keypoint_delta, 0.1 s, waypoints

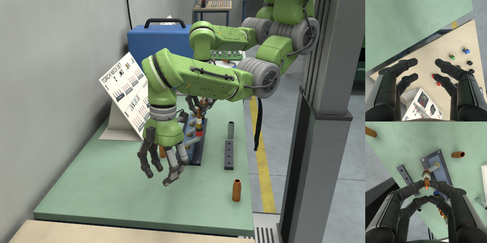R 56 460 995, 0 100 0, -85 0 52, 7, tips 19 -10 146, 18 13 146, -18 11 144, -18 -1 143. L -59 452 617, -5 100 -6, 79 0 -61, 34, tips 18 25 147, 18 -25 146, -18 -25 146, -18 25 146. Base. Camera 652, -1 45 89, 100 3 0

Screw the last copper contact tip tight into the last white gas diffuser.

R499502500495499503506499496t500509496i500487495m500494498r500506497 L501500500499499499499499500t500500500i500500500m500501500r500499500 B501500500
